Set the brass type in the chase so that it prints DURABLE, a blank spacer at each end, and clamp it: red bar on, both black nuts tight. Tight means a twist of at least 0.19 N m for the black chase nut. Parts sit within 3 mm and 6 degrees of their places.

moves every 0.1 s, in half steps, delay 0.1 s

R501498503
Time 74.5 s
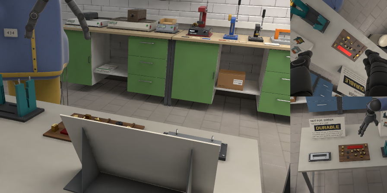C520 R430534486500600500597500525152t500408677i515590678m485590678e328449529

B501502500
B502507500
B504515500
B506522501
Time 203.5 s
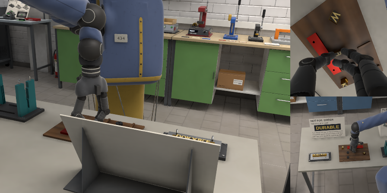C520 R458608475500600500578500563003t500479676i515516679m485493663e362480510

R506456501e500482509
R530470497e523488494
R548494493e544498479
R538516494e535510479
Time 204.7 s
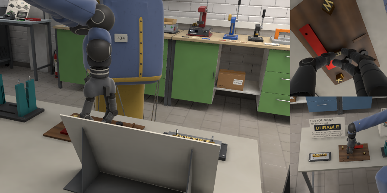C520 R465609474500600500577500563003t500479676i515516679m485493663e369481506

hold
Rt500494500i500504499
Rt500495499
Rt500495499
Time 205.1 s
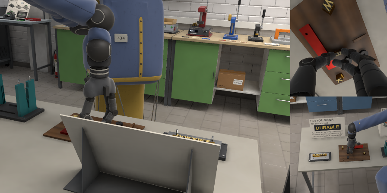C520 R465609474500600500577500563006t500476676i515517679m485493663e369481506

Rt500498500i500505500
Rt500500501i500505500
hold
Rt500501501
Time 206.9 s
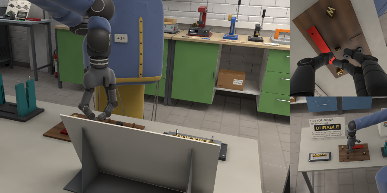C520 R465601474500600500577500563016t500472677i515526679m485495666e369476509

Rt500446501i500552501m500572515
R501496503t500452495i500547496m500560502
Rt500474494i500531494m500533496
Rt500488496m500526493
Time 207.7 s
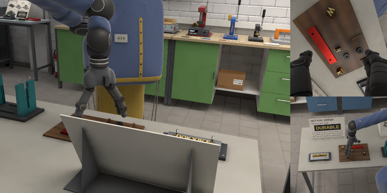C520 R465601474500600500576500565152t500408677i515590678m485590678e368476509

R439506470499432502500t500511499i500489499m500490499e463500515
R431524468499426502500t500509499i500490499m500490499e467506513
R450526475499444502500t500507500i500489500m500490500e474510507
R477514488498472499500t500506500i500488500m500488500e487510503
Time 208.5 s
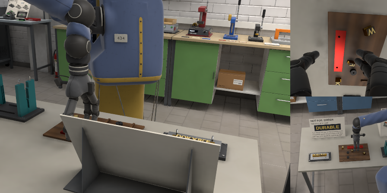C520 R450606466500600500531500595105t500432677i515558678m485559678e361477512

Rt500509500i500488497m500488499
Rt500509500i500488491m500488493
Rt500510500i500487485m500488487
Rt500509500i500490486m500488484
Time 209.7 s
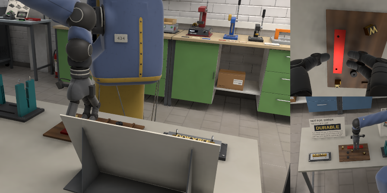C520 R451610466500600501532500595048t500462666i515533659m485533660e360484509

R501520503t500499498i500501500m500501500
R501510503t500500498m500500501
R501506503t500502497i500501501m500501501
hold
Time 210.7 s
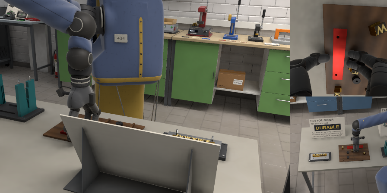C520 R451615466500600501532500595043t500466659i515532660m485531660e360486508

Rt500504500i500495500m500495500
Rt500505500i500495500m500495500
Rt500505500i500495500m500495500
Ri500495500m500495500
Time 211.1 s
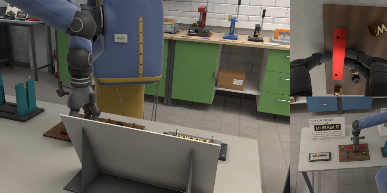C520 R451615466500600501532500595032t500471659i515525660m485525660e360486508

Rt500503500i500495500m500495500
Rt500503500i500495500m500501500
Rt500500499i500499499m500499499
Rt500502498i500498499m500497499
Ri500498498m500497499
R501496503t500503499i500497499m500496499
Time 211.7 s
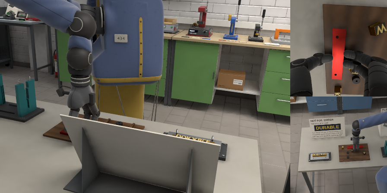C520 R451615466500600501532500595027t500473658i515522660m485522660e360486508

R501492503
R501486503
R503480504t500505498i500496499
R503474504m500496499
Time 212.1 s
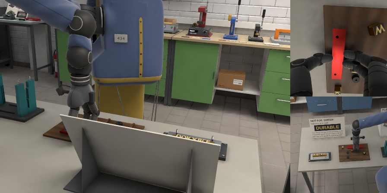C520 R451613466500600501532500595026t500473659i515521660m485522660e359485509

R502468501
R502462501500498500500t500506497i500495498m500495498
R517468502500474500500e514478503
R539480502500442500500t500508497i500494498m500494498e538474492
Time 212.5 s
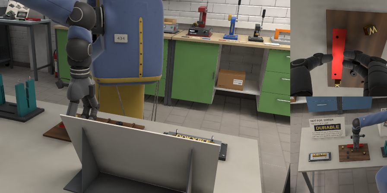C520 R452607466500600501524499597026t500473659i515521660m485521660e360481511

R560486501499422502500e555478483
R572488500499418502500t500509496i500493497m500493497e563480480
R580488500498418499500e561504472
R588488499498418499500t500509495i500492496m500492496e564510469
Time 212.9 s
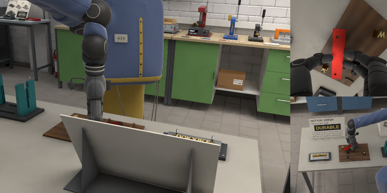C520 R467604466499600500465500594026t500473659i515522661m485522661e373478506

R594490500500418500500
R603490500500416500500t500510495i500491496m500491496
R606490501498416499500
R608492502498418499500e602480488
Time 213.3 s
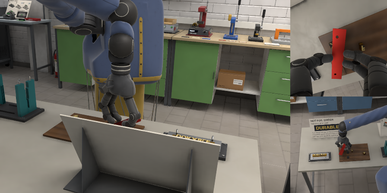C520 R488603465499600500416499555026t500473659i515521661m485521661e393475501

R609492500498418499500e606480492
R610492499498416499500e607484495
R608494498499416497500e606488499
R605496500501418498500e605488505
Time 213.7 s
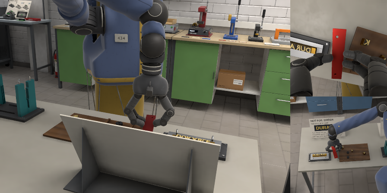C520 R512602465499600500400499494026t500473660i515521661m485521661e418470501

R598498501498418499500
R596498500498418499500
R588498499498418499500e580514501
R580500500498418499500e570520499
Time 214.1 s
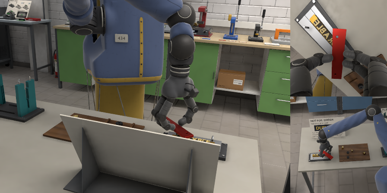C520 R533603464499600500422499437026t500473660i515521661m485521661e439469503

R567502500499418497500e567506509
R560502501499418497500
R538500503498442499500
R516496503498474499500
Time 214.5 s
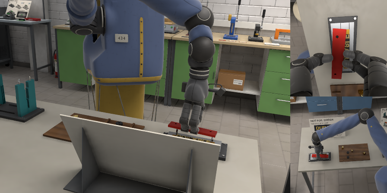C520 R545604464500600500467500406026t500473660i515521661m485521661e452468506

R502496501
hold
hold
R504498502
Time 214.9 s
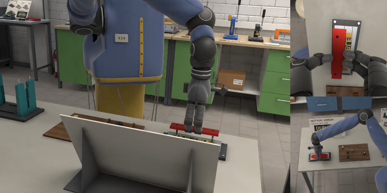C520 R545604464501600500470500405026t500473660i515521661m485521661e452467506

R503500499
R501502498
R500502500
R502502501
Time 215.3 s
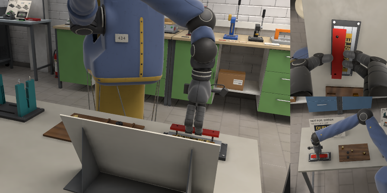C520 R545605463501600500469500405026t500473660i515521661m485521661e452468506

R501502503
R501502503
R501504503
R501506503
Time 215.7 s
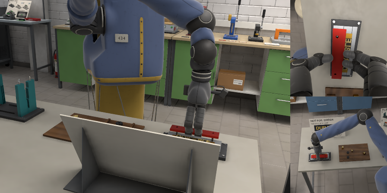C520 R545606463501600500469500405026t500473660i515521661m485521661e453469505

R501508503
R501508503
R501506503
R501502503
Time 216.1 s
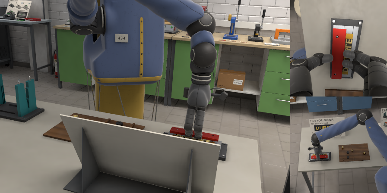C520 R545608463501600500469500405026t500473660i515521661m485521661e453470505

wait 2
Rt500507497i500495498m500494497
Rt500502499i500499499m500498499
Rt500499500i500501500m500501500
Rt500497500i500503500m500503500
R501498503t500496500i500504500m500504500
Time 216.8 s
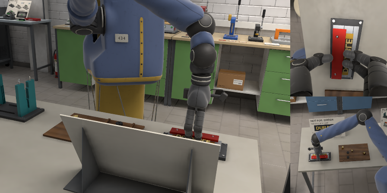C520 R545608463501600500469500405026t500473660i515522661m485522661e453470505

Rt500494500i500509500m500509500
Rt500496499
Rt500498499
Rt500500499
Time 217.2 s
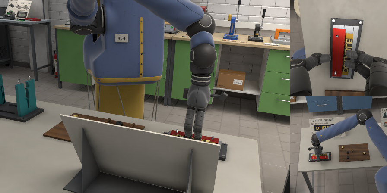C520 R545609463501600500469500405040t500467659i515530661m485530661e453470505

Ri500500499
Rm500500499
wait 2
R501484503t500501500m500499500
R501470503t500503500i500498500m500498500
R501460503t500501500i500499500m500499500
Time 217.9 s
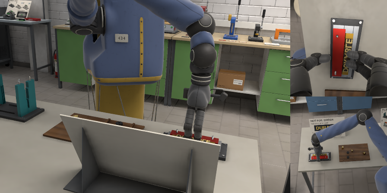C520 R545607463501600500469500405040t500468658i515530660m485530660e452469506

R498460504500506500500
R482472509502538501500
R461488516502570501500
R441496524500584500500
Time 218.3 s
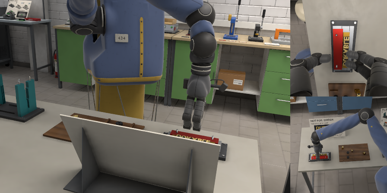C520 R542600464500600500452500413038t500469658i515529660m485529660e446467505

R430496528500588500500
R423496533502588501500
R418498535502586501500e412520483
R413500537502586501500e408518488
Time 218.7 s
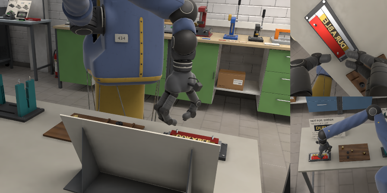C520 R526600470501600499408500461038t500469658i515529660m485529660e425471500

R410502538502588501500e404522491
R405504538502588501500e402524494
R405504538502588501500
R411504536502586501500
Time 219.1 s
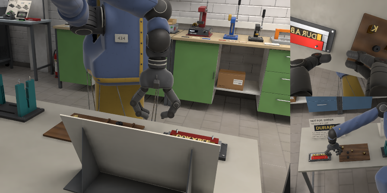C520 R506601478501600499403501526038t500469658i515529660m485529660e402475500

R415508536504586502500
R423508533502588501500e421526506
R429508530502588501500e433520509
R440508526502588501500
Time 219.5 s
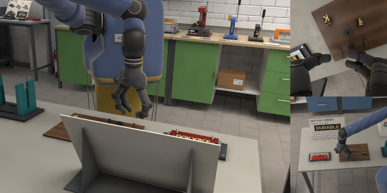C520 R488603485501600499439501580038t500469658i515529660m485529660e384480501

R452508521502582501500
R472504511501550503500
R493498505501516503500
R503496504502502501500
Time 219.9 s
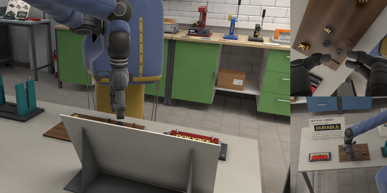C520 R479604488500600499483501598038t500469658i515529660m485529660e377484502

hold
R501500503
R505510503
R507522504
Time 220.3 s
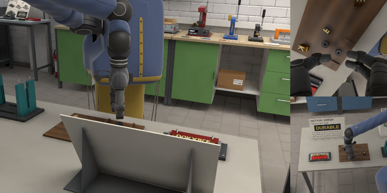C520 R479605488500600500483500599038t500469658i515529660m485529660e377484501

R507530504e509516491
R503534504
R501530503
R501524503
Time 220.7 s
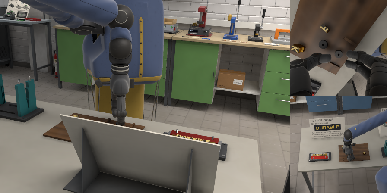C520 R480612488500600500483500598038t500469658i515529660m485529660e379488500

R501516503
R501508503
R501502503
hold
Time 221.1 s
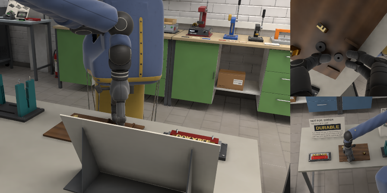C520 R480615488500600500483500598038t500469658i515529660m485529660e379490499

hold
Rt500504500i500496500m500496500
Rt500511500i500488500m500488500
Rt500511500
Rt500509500i500489500m500488500
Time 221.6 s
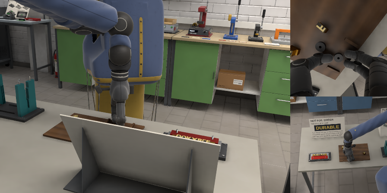C520 R480615488500600500483500598020t500478658i515520660m485520660e379490499

Rt500507500i500495500m500495500
Rt500495500i500499500m500501500
Rt500497498i500498498m500499498
Rt500501497i500496497m500496497
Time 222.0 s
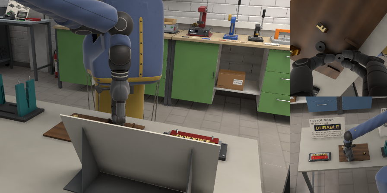C520 R480615488500600500483500598017t500477658i515517660m485517660e379490499

Rt500508496i500492497m500492497
R501496503
R501492503t500506498
R501488503m500493497
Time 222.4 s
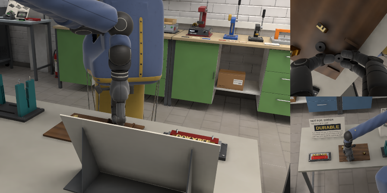C520 R480615488500600500483500598013t500479657i515515660m485515660e379489499

R504484502
R502478501
R501472503
R500466504
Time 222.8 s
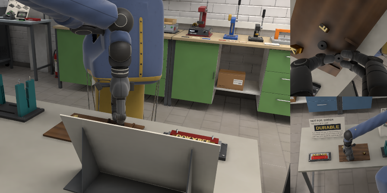C520 R480611488500600500483500598013t500479657i515515660m485515660e379487500

R504464502499494502500e498478508
R518472495499464502500e516476504
R531484491500430500500e530480499
R542490487500414500500
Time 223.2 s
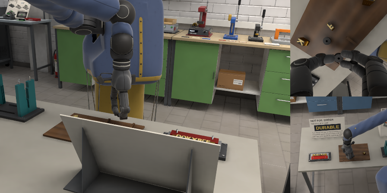C520 R483606487500600500457500590013t500479657i515515660m485515660e382482501

R549490482499412502500
R556490481499412502500e557482493
R562490479498412499500e558480495
R564490478498412499500e563482495
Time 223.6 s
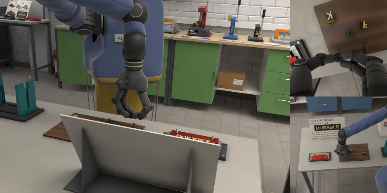C520 R495604482500600500410500544013t500479657i515515660m485515660e395477500

R564494478498412499500e567484495
R567494477498410499500e570484499
R565494476498412499500e569486501
R564496478498412499500e571486501
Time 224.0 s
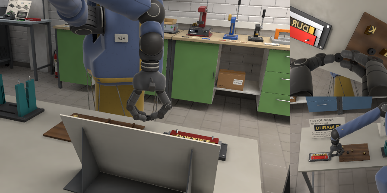C520 R509604477500600500402500479013t500479657i515515660m485515660e411473500

R562498479498412499500e570486503
R556500481498412499500e566488506
R554502482498412499500e561488508
R544502484498412499500e556486510
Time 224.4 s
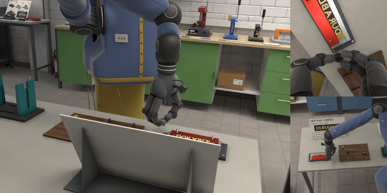C520 R521604472500600500436500423013t500479657i515515660m485515660e426469501

R535500488498418499500
R520498496500448500500
R506498501
hold
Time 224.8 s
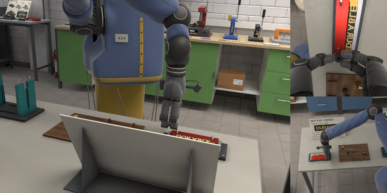C520 R526604470500600500471500404013t500479657i515515660m485515660e432466503

hold
R517500502490500502500t500505499i500493496m500493496
R530502502484500505500
R530502503488500505500
